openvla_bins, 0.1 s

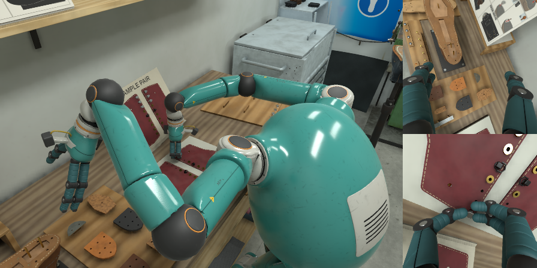R -94 80 1186, 0 81 58, -6 58 -81, 6, tips 0 -12 130, 12 10 130, -12 11 131. L -319 105 678, -55 77 33, -55 -63 55, 126, tips 0 75 145, 12 -74 147, -12 -74 147. Base. Camera 1611, 0 -81 -58

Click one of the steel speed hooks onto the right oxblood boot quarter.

128 128 128 128 128 128 8 128 128 128 128 128 128 128 128 128 128 128 128 128 128 128 255 128 128 128 128 128 128 128 128 128 128 128 128
